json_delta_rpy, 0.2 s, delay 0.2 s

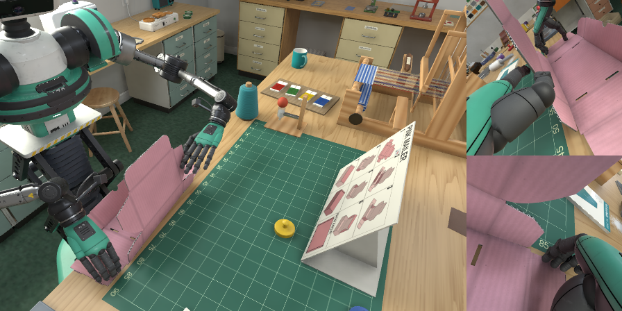R 453 -209 896, 0 0 -100, 99 -15 0, 71, tips 9 7 124, 21 93 126, 4 93 124, -12 95 121, -28 96 106. L 473 178 952, 3 -29 -96, -11 95 -29, 46, tips 53 -88 74, 27 -144 97, 5 -154 102, -18 -145 97, -40 -122 86. Base. Camera 949 -414 1615, -39 66 -64, 85 53 3

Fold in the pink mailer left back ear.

{"right": {"grip": 0.81}, "left": {"position": {"x": 14.5, "y": 6.7, "z": -6.3}}}
